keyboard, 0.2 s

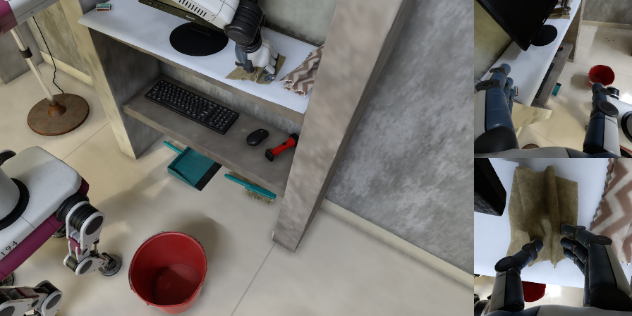R 85 607 794, 24 87 43, 95 -13 -28, 28, tips 0 -26 145, 23 22 147, 0 20 147, -23 25 147. L -536 417 929, 81 59 0, -17 23 -96, 126, tips 0 76 145, 23 -74 147, 0 -74 147, -23 -74 147. Camera 1083, 3 79 61, 100 -3 0

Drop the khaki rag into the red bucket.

R> x10 thumb 0 3 0 index 0 -3 0 middle 0 -3 0 ring 0 -1 0
